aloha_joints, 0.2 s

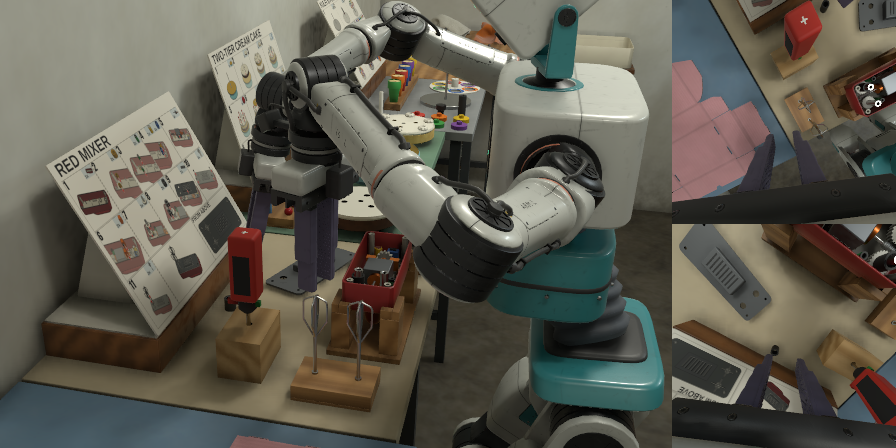R joints 113 -5 -113 69 -67 69 46, 523 80 957, 18 7 -98, -37 93 0, 38. L joints 118 73 -92 119 110 -108 28, 348 331 1048, 0 0 -100, -35 -94 0, 30. Torso joints 332. Base. Camera 114 1247 1549, 20 -89 -41, -97 -23 1
[2.062, 1.278, -1.599, 2.073, 1.920, -1.881, 0.491, 0.23, 1.970, -0.079, -1.976, 1.206, -1.175, 1.200, 0.800, 0.30, 0.332, 0.000, 0.000, 0.000]

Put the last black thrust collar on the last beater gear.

[2.062, 1.278, -1.599, 2.073, 1.921, -1.881, 0.491, 0.23, 1.869, -0.104, -2.016, 1.095, -1.217, 1.155, 0.722, 0.30, 0.332, 0.000, 0.000, 0.000]
